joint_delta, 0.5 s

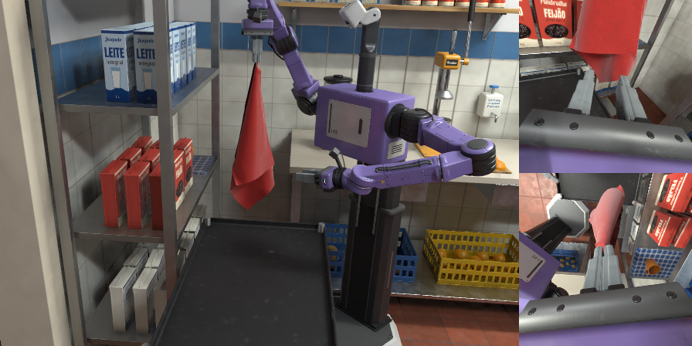R joints 151 7 51 46 82 157 -97, 480 -121 1455, 0 0 -100, 87 -50 0, 2. L joints 84 75 75 127 4 -26 80, 435 79 1095, 24 -96 -17, -97 -24 0, 33. Torso joints 831. Camera 1513 1101 1651, -61 -71 -35, -76 65 3

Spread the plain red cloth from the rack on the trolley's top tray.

R500500500500500500500503
